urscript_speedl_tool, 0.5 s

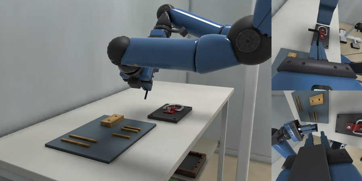R 62 116 897, -25 82 -52, 35 57 74, 28. L 38 176 851, 35 58 74, 90 0 -43, 6. Camera 1159, 0 22 98, 100 0 0

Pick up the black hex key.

speedl(in_tool([0.001, 0.001, 0.024, 0.00, 0.00, 0.00]), a=5) # right
rq_move(193) # right
speedl(in_tool([0.000, 0.000, 0.000, 0.00, 0.00, 0.00]), a=5) # left
rq_move(255) # left
